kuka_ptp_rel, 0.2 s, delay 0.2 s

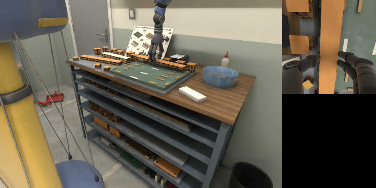R joints 97 62 -126 106 -60 -5 -26, 643 -482 962, -1 1 -100, -92 39 1, 50, tips 0 -37 176, 15 36 178, -15 35 178. Torso joints 923. Base. Camera -479 -688 1267, 85 24 -46, 28 -96 1

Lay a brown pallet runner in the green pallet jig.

PTP_REL {A1 -2.59, A2 -0.49, A3 2.58, A4 -4.65, A5 -2.07, A6 7.32, A7 -2.84}
GRIP(35.1)
SET_torso({t1 -1.1})
